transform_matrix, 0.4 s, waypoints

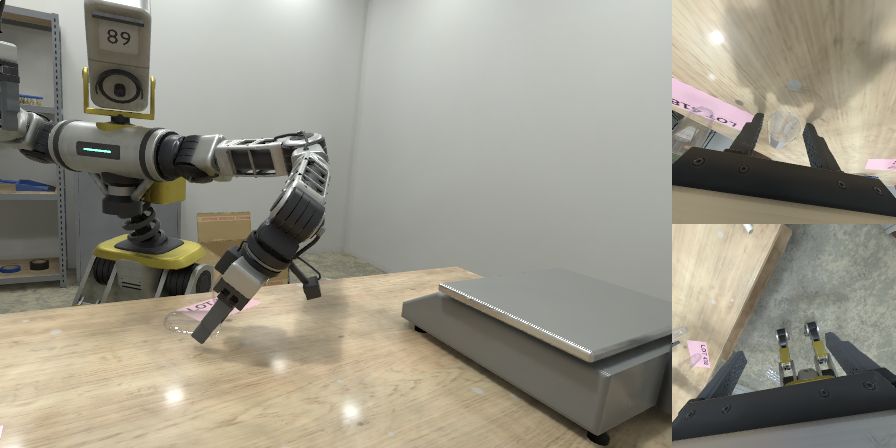R 401 45 280, 0 0 -100, 0 -100 0, 110. L 415 474 23, 7 -54 -84, 99 13 0, 56. Camera 936 764 298, -96 -22 -19, -24 97 9
right matrix: 1.000 0.000 0.000 0.401 0.000 -1.000 0.001 0.045 0.000 -0.001 -1.000 0.280; gripper: 0.110
left matrix: -0.109 0.991 0.074 0.415 0.829 0.132 -0.544 0.474 -0.549 0.001 -0.836 0.023; gripper: 0.056

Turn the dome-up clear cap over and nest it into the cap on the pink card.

left matrix: -0.110 0.991 0.072 0.415 0.815 0.132 -0.565 0.475 -0.569 -0.004 -0.822 0.022
